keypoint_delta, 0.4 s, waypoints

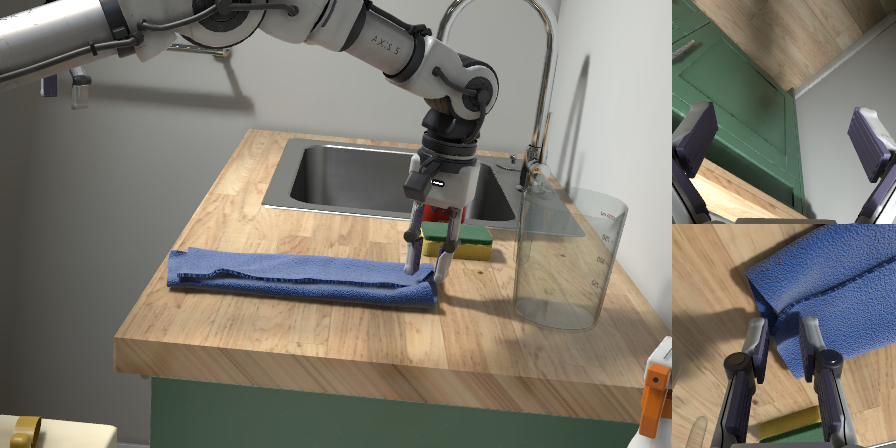R 143 370 1017, -5 100 2, -92 -5 39, 24. L -424 305 1474, 0 100 0, -68 0 74, 96. Camera 412, 3 31 95, 100 -9 0

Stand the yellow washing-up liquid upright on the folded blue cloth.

R493462507542500483475499525 L500500500500500500500500500
